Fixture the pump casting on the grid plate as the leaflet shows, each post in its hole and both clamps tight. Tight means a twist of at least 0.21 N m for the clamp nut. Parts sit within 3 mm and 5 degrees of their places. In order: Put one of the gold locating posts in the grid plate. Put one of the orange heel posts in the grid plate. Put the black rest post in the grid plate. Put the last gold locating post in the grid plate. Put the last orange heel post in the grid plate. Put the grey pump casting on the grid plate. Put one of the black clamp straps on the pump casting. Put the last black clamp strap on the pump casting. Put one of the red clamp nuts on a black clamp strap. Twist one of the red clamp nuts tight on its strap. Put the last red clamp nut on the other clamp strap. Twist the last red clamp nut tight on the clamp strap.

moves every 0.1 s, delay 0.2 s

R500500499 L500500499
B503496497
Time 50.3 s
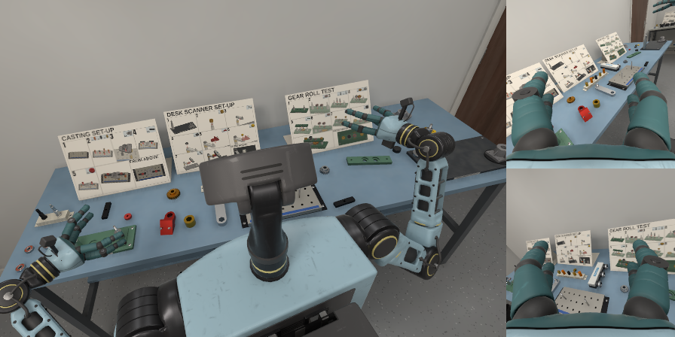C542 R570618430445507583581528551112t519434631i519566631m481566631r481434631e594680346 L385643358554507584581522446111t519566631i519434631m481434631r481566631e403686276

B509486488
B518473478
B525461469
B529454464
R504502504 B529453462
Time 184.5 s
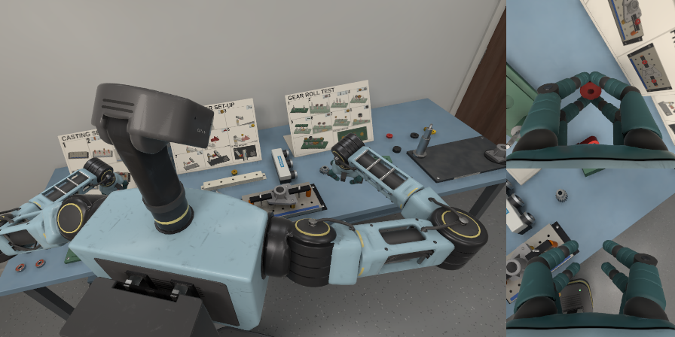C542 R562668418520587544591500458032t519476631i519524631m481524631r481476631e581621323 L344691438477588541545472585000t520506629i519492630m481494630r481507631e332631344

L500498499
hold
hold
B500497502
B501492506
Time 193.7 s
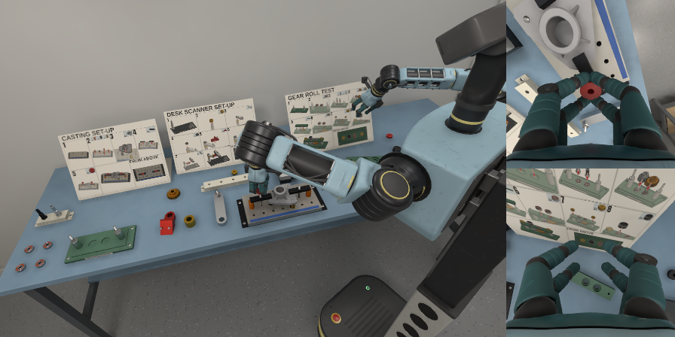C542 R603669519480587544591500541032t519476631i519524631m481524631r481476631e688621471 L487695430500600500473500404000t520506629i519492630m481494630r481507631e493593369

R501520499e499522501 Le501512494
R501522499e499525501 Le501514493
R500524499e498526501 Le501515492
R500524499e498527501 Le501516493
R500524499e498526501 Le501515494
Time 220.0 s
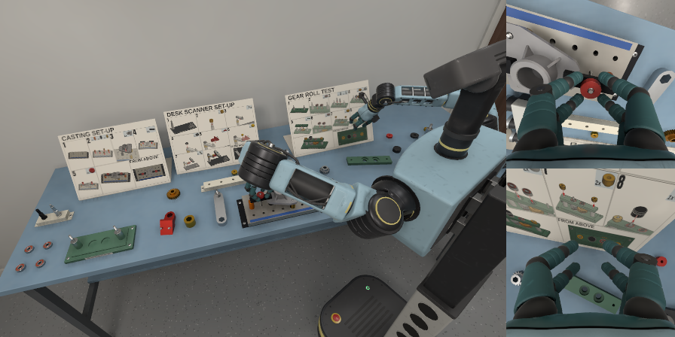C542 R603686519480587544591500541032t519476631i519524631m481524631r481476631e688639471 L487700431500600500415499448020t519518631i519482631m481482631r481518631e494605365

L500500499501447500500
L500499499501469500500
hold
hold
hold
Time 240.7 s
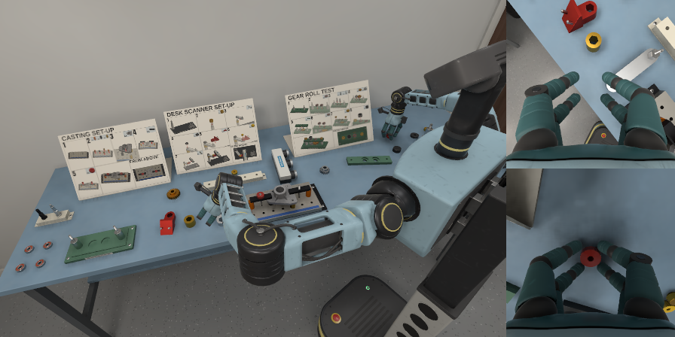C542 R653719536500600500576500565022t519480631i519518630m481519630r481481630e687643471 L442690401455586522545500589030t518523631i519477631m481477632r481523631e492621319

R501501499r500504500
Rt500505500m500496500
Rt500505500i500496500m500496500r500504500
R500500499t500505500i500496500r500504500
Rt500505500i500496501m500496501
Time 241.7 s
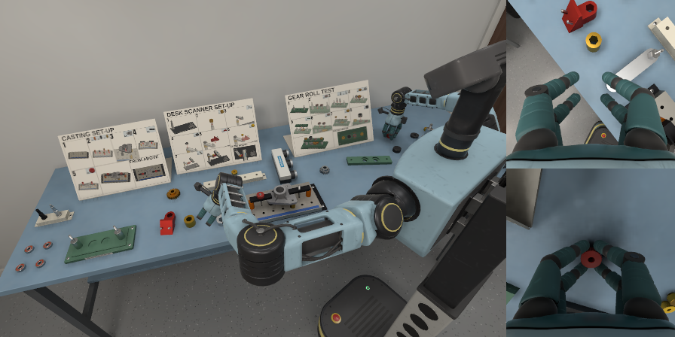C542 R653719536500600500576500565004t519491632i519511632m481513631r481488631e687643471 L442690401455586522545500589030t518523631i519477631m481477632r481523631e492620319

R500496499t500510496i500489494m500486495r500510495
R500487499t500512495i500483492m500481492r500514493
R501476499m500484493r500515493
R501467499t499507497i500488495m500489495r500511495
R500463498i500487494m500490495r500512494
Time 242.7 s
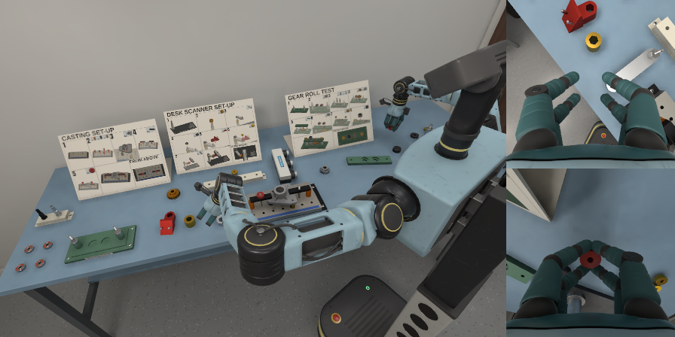C542 R651705535500600501575500566000t520495630i519508630m481506629r481492630e690639469 L442690401455586522545500589030t518523631i519477631m481477632r481523631e492620319

R447490459512478507500
R444491455516472507500
R442492454518468507500
R441493453519466505500
R440494453519466504500
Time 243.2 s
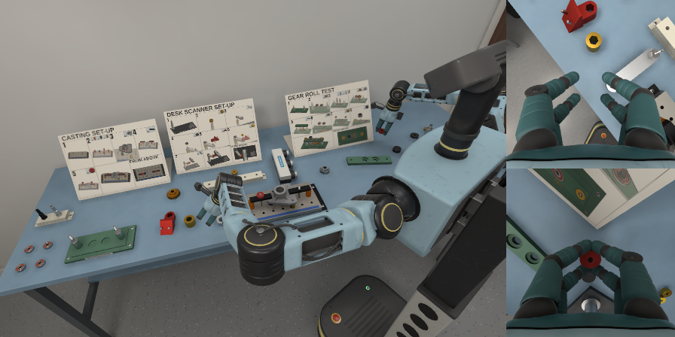C542 R633701521492599514557493582000t520495630i519508630m481506629r481492630e696636466 L442690401455586522545500589030t518523631i519477631m481477632r481523631e492620319

R439494454518466502500
R439494454517466500500e486510512
R440494454516466497500e478514518
R440493455516467495500
R441493455514467492500
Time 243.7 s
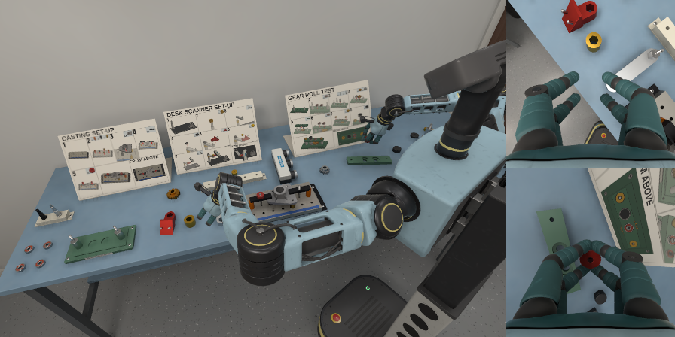C542 R610698503478593531517472595000t520495630i519508630m481506629r481492630e696637465 L442690401455586522545500589030t518523631i519477631m481477632r481523631e492620319

R441493456512468490500
R440493456509468489500
R440493457507468487500
R440493457505468486500
R441493457502467485500
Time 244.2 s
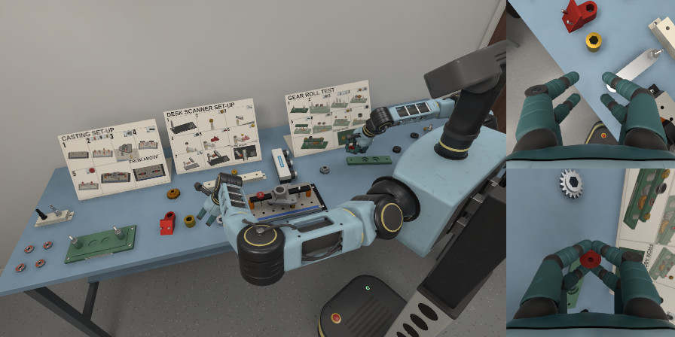C542 R587696485474590536472457586000t520495630i519508630m481506629r481492630e680645475 L442690401455586522545500589030t518523631i519477631m481477632r481523631e492620319

R441493456500467484500
R441492457497467483500
R440492457495466482500
R440492457492466482500
R440492457490465483500
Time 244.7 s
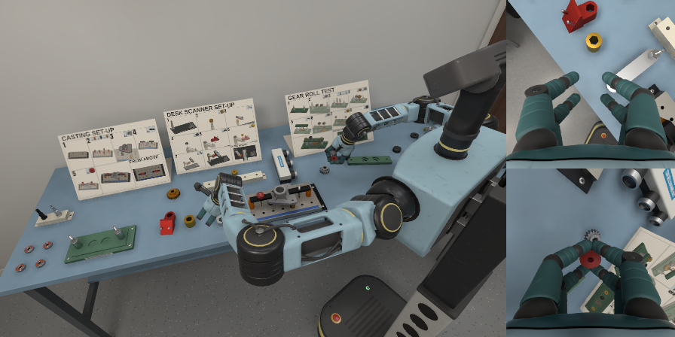C542 R564694468480594527430467563000t520495630i519508630m481506629r481492630e650649480 L442690401455586522545500589030t518523631i519477631m481477632r481523631e492620319

R441493457488466484500
R442494458487469487500
R443496459488474490500
R449498462490480493500
R456500467493487496500
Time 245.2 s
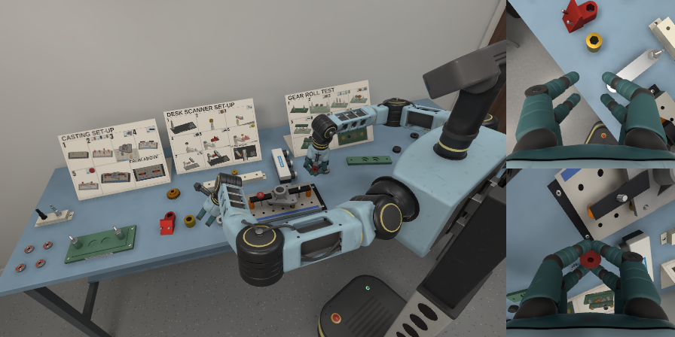C542 R541692451495600508404493527000t520495630i519508630m481506629r481492630e618645473 L442690401455586522545500589030t518523631i519477631m481477632r481523631e492621319

R468505475
R478509484498497500500
R489508491
R495505496
hold
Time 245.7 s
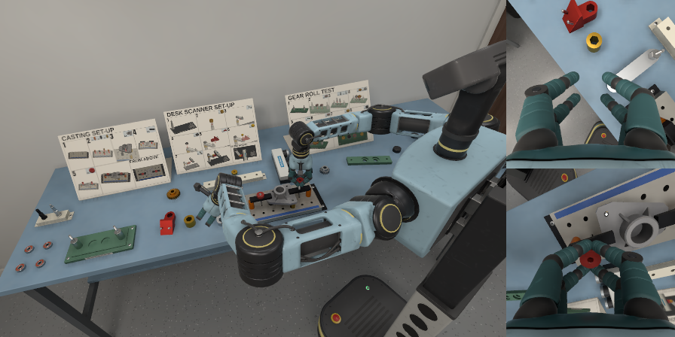C542 R526693439501600500401501513000t520495630i519508630m481506629r481492630e600643460 L442690401455586522545500589030t518523631i519477631m481477632r481523631e492620319

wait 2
R502500500
hold
R504500501501500501500
R506500502
R506501502
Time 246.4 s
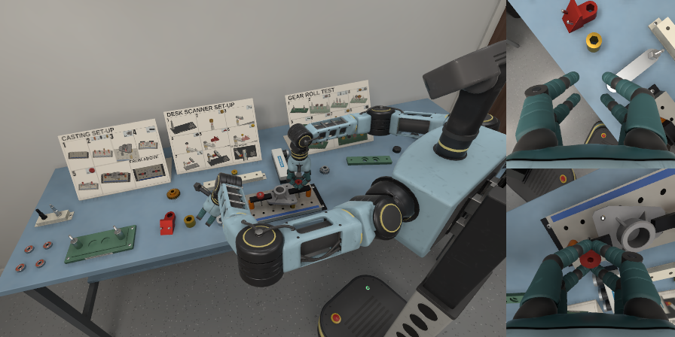C542 R525694438500600500401500513000t520495630i519508630m481506629r481492630e599643459 L442690401455586522545500589030t518523631i519477631m481477632r481523631e492621319

R504503501
R502505500
R501506500
R501508500
R502509500
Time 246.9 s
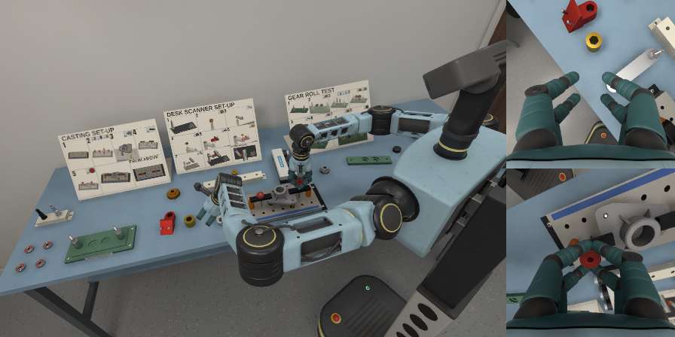C542 R526695439500600501401499513000t520495630i519508630m481506629r481492630e601644460 L442690401455586522545500589030t518523631i519477631m481477632r481523631e492621319

R502510500
R502510500
R502508499
hold
hold
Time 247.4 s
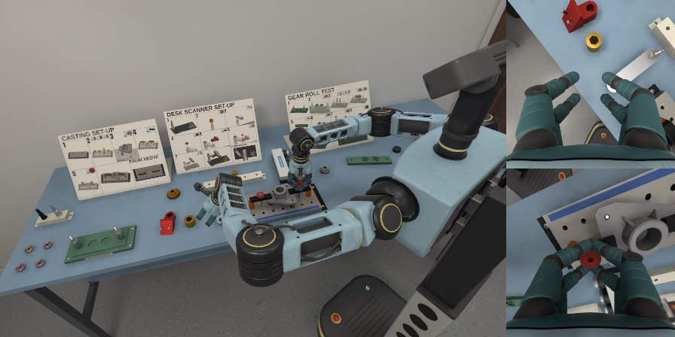C542 R526698439500600501401499513000t520495630i519508630m481506629r481492630e601645460 L442690401455586522545500589030t518523631i519477631m481477632r481523631e492621319

hold
R502500499500503500500t499514492i500477486m500479488r500522487
R502499499500510500500t498520488i500469479m500471481r500530480e500504498
R502499499500528500500t498520487i500468478m500471480r500530479
R501499499500547500500
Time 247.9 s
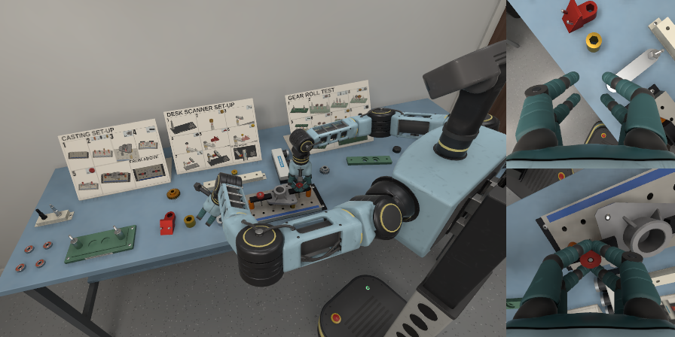C542 R526700439499600500401499513000t520496630i519508630m481506629r481493630e601646459 L442690401455586522545500589030t518523631i519477631m481477632r481523631e492621319

R501499499500562500500
R501499499500570501500
R501499499500573501500e500510495
R501499500500573501500
R501499500500574501500
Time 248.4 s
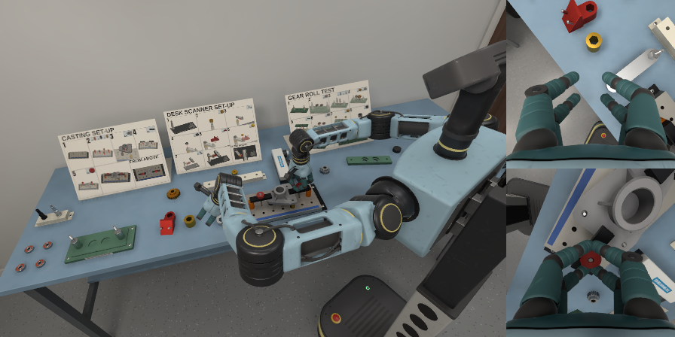C542 R526700439500600501432500573000t520497629i519507630m481505629r481494629e601648459 L442690401455586522545500589030t518523631i519477631m481477632r481523631e492621319

R501499500500574501500
R501499500500574501500
R501499500500574500500e499511493
R501499500500574500500
R501499500500574500500
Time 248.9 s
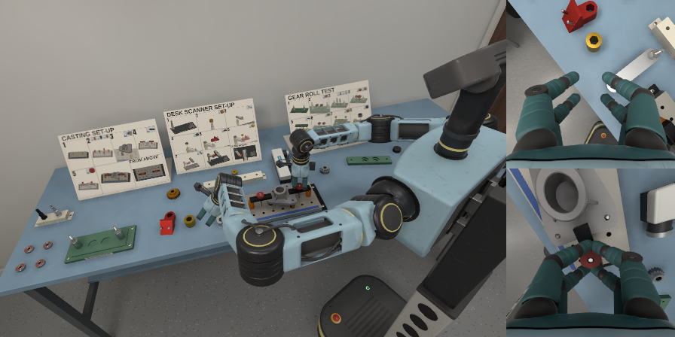C542 R526700439500600500514500599000t520497629i519507630m481505629r481494629e601652457 L442690401455586522545500589030t518523631i519477631m481477632r481523631e492620319

R501498500500573501500
R501498500500573501500
R502498500500574501500e499505496
R502499500500574500500e499499499
R502498500500574500500
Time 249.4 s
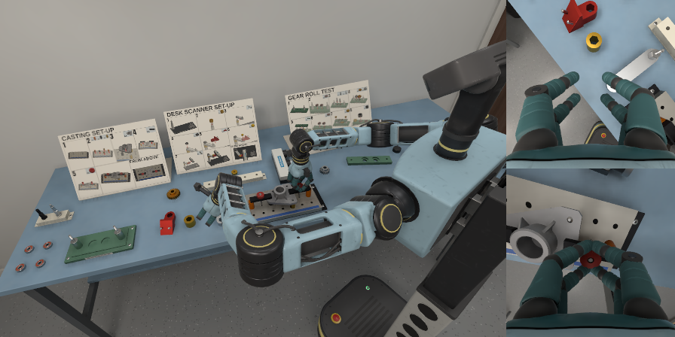C542 R526700439500600500594500533000t520497629i519507630m481505629r481494629e601656455 L442690401455586522545500589030t518523631i519477631m481477632r481523631e492621319

R502498500500574500500
R502498500500574501500e499498500
R502498500500574501500
R502498500500574501500e499496501
R502498500499574501500
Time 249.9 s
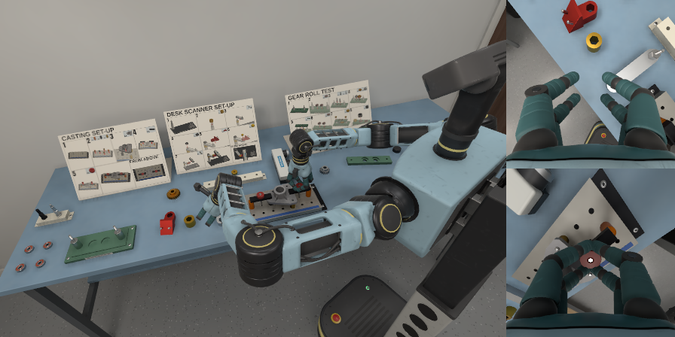C542 R526700439500600501579501439000t520497629i519507630m481505629r481494629e601657454 L442690401455586522545500589030t518523631i519477631m481477632r481523631e492621319

R502498500499574501500
R502498500499573500500e498498499
R502498500499573500500
R502498500500574500500
R502498499500574501500
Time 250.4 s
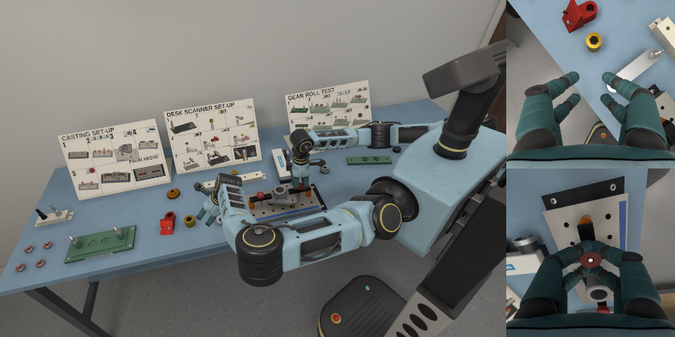C542 R526700439500600500493500400000t520497629i519507630m481505629r481494629e601657454 L442690401455586522545500589030t518523631i519477631m481477632r481523631e492620319

R502498499500570501500
R502498499500552501500
hold
R502498499500513500500
hold
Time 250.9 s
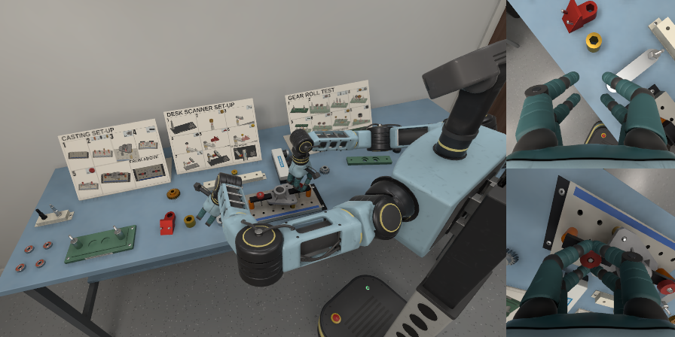C542 R526700439500600500421500439000t520497629i519507630m481505629r481494629e601659453 L442690401455586522545500589030t518523631i519477631m481477632r481523631e492620319

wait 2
Rt499519488i500469479r500529480
R502498499500499500500t499512493i500477486m500481488r500521487
R502498499500498500500t499497499i500495496m500498497r500503497
R502498499500497500500t499487502i500509501m500511502r500490502
R502498500500496500500t499486502i500511501m500513502r500488502
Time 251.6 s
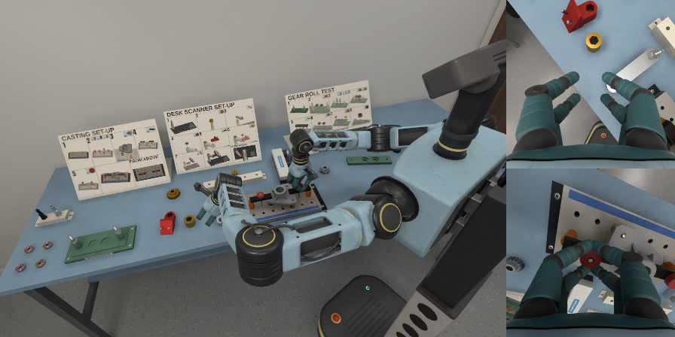C542 R526700439500600500414500448000t520497629i519507630m481505629r481494629e601659452 L442690401455586522545500589030t518523631i519477631m481477632r481523631e492620319

R502498500500492501500t499486502i500512502m500514503r500488502
R502499500500473500500t499493501i500508501m500510502
R501500500500453500500t499499500i500502500m500503500r500498500
R501500500500436500500t500502500m500499500r500501500
R501499500500428500500i500498500
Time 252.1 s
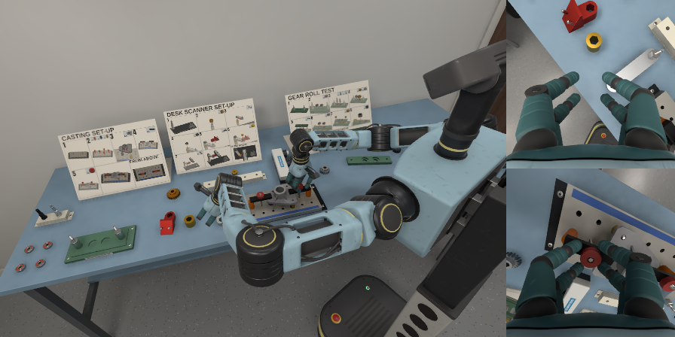C542 R527700439500600500418500443021t519481631i519518631m481518631r481482631e601659453 L442690401455586522545500589030t518523631i519477631m481477632r481523631e492620319

R502499500500425500500m500498500
R502499500501424500500i500499500
R502499500501424500500
R502499499500424500500
R502499500500424500500
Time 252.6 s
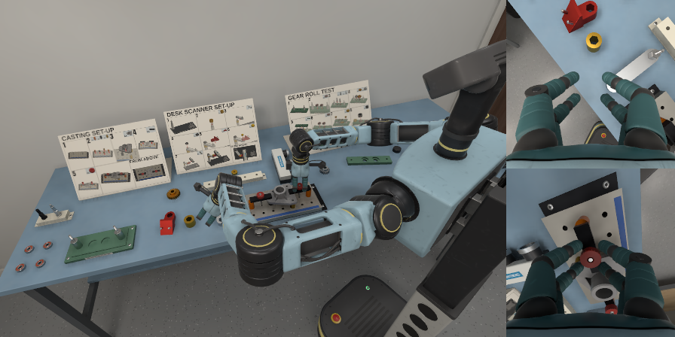C542 R526700439500600500500500400020t519482631i519518631m481518631r481482631e601654456 L442690401455586522545500589030t518523631i519477631m481477632r481523631e492620319

R501499500500424500500
R501499500501423500500e498492502
R502499500501423500500
R502499499500423500500
R502499499500424500500
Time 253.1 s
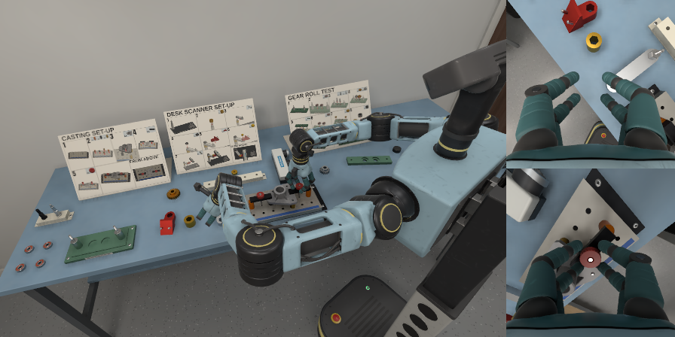C542 R526700439500600500586500448020t519482631i519518631m481518631r481482631e601650458 L442690401455586522545500589030t518523631i519477631m481477632r481523631e492620319

R501500500500424500500
R501499500500424500500
R502500500501423500500
R502499500501423500500
R502499499500423500500
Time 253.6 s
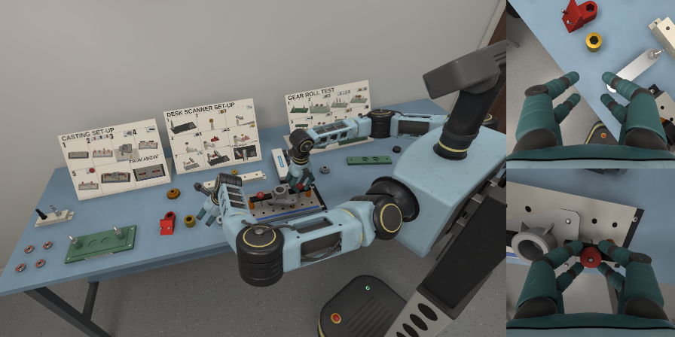C542 R526700439500600500588500547020t519482631i519518631m481518631r481482631e601646459 L442690401455586522545500589030t518523631i519477631m481477632r481523631e492621319

R502499500500424500500e498496500
R501499500500424500500
R501499500500424500500
R501499500500424500500
R502499500500424500500
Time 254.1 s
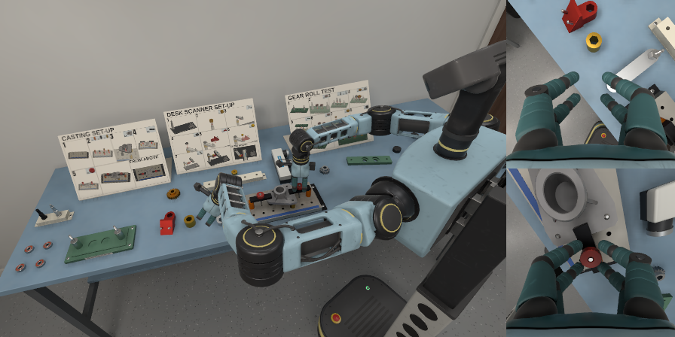C542 R527700439500600500516500599020t519482631i519518631m481518631r481482631e601644460 L442690401455586522545500589030t518523631i519477631m481477632r481523631e492621319

R502499500500423500500
R502499500501423500500
R501500500501423500500
R501500500501427500500
R501499500500447499500
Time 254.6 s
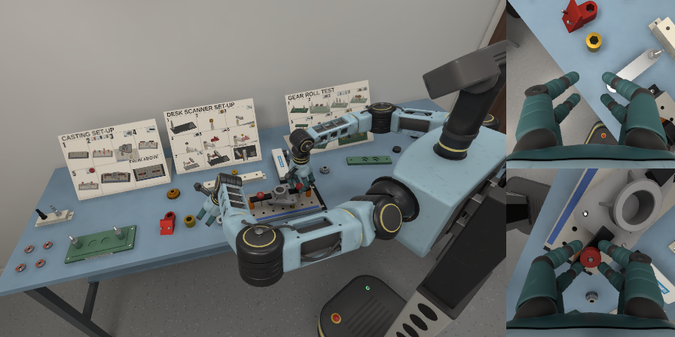C542 R526700439499600500417499556020t519482631i519518631m481518631r481482631e601641461 L442690401455586522545500589030t518523631i519477631m481477632r481523631e492620319

R502499499500469499500
hold
hold
hold
hold
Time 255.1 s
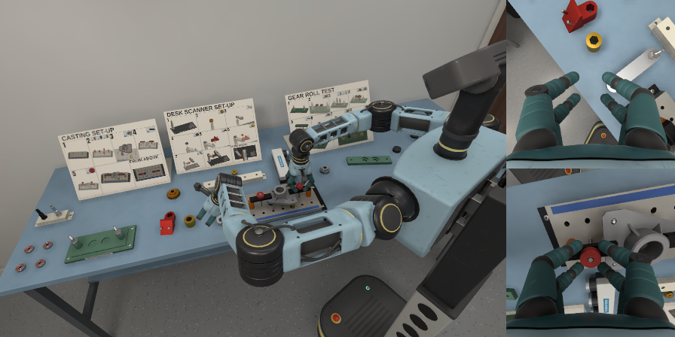C542 R526700439500600500400500493020t519482631i519518631m481518631r481482631e600640461 L442690401455586522545500589030t518523631i519477631m481477632r481523631e492620319

Rt500505500i500495500m500494500r500506500
R501499500500502501500
Rt500505500i500495500m500494500r500506500
R501499500500503500500t500505500i500495500m500494500r500506500
R502499500500503500500t500505500i500495500m500494500r500506500
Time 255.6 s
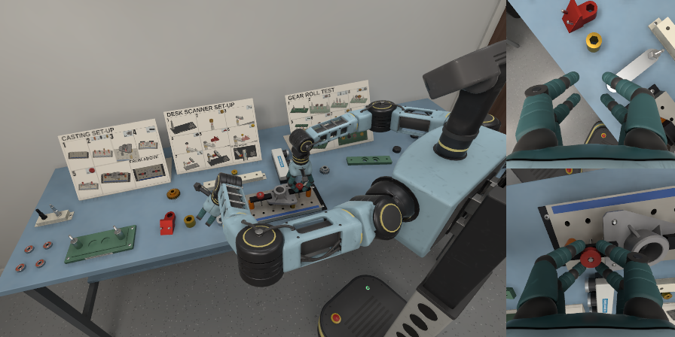C542 R526700439500600500400500492012t519486631i519514631m481514631r481486631e600640461 L442690401455586522545500589030t518523631i519477631m481477632r481523631e492620319

R502499499500503500500t500506500i500495500m500499500r500501500
R501499499500503500500t500506499i500500499
R501499499500506500500t500505498i500493497m500492497r500508497
R501500500500525500500t499512493i500480490m500478489r500522489
R501499500500546501500t499520488i500469481m500467480r500533480e499507498
